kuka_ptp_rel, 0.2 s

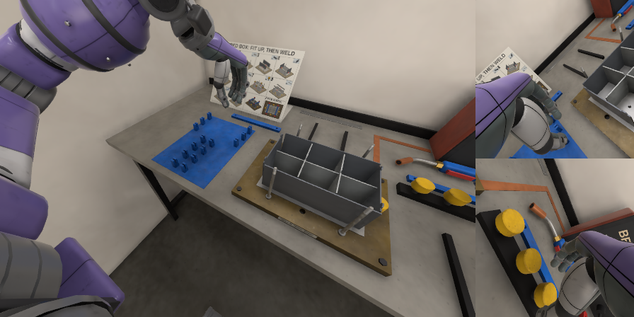R joints 98 55 -63 83 47 -63 4, 659 -381 92, 12 -43 -90, 96 29 -1, 64, tips 14 7 124, 24 86 126, 7 86 125, -10 40 66. L joints 126 72 -69 119 84 -79 31, 488 250 250, 1 0 -100, -96 29 -1, 21, tips 15 -28 124, 21 -65 125, 3 -65 125, -12 -65 121. Torso joints 373. Base. Camera 173 42 431, 60 36 -71, 52 -85 0

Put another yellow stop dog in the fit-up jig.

R: PTP_REL {A1 -1.47, A2 -0.40, A3 -0.66, A4 -4.01, A5 -2.94, A6 5.66, A7 -4.48}
R: GRIP(63.6)
L: PTP_REL {A1 0.01, A2 0.04, A3 0.01, A4 0.05, A5 0.02, A6 0.00, A7 0.01}
L: GRIP(21.8)
